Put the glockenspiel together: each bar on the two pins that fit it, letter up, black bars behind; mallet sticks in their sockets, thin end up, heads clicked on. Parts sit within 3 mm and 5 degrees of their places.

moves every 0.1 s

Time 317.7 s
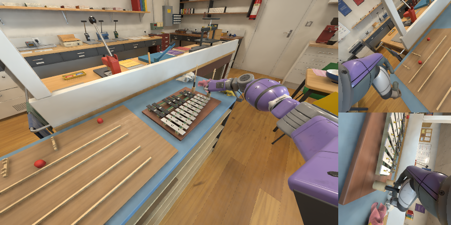C540 R567587415499551586400500499001t517534606i519556608m506545563r490543556e595554303 L370541250500600500543500410016t517475607i518431608m506456574r490459566e392532166 E474540

Rt500499500i500501500
Rt500498500i500501500
Rt500498500i500501499
Rt500497500i500502500
Rt500494500i499507500m500500502r500499502
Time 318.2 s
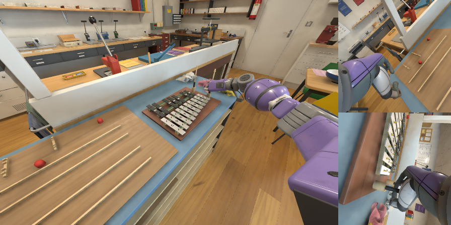C540 R567587415499551586400500499005t517532606i518558608m506545563r490543556e595554303 L370541250500600500543500410016t517475607i518431608m506456574r490459566e392532166 E474540

Rt500492500i499510500m500499506r500499505
Rt500495501m500498507r500497506
Rt500498500m500499507r500498506
Rm500500505r500499505
R500498495m500501504
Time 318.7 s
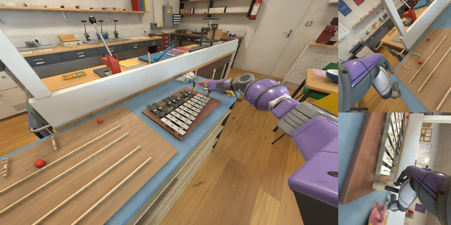C540 R567587415499551586400500499016t517525606i517569608m506543572r490540564e595554303 L370541250500600500543500410016t517475607i518431608m506456574r490459566e392532166 E474540

R500496488r500500502
R501493482m500500501
R501492477
R501490472e528480478
R500490470e527474478
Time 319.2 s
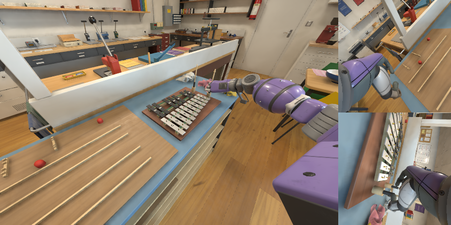C540 R568583405499551586400500499016t517525606i517569608m506544574r490540566e606549294 L370541250500600500543500410016t517475607i518431608m506456574r490459566e392532166 E474540

R499493480
R499497492
hold
R501500501
B500500501
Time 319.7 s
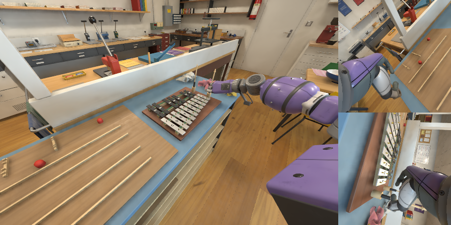C540 R567582400499551586400500499016t517525606i517569608m506544574r490540566e610544291 L370541250500600500543500410016t517475607i518431608m506456574r490459566e392532166 E474540

B501498509
B502493525
B503488543
B504484558
B505482566
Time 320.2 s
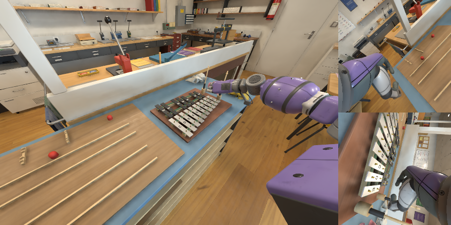C540 R567582400499551586400500499016t517525606i517569608m506544574r490540566e610544291 L370540250500600500543500410016t517475607i518431608m506456574r490459566e392532166 E474540

B506481570
R499500500 B506482570
B505484562
B504487550
B502491535
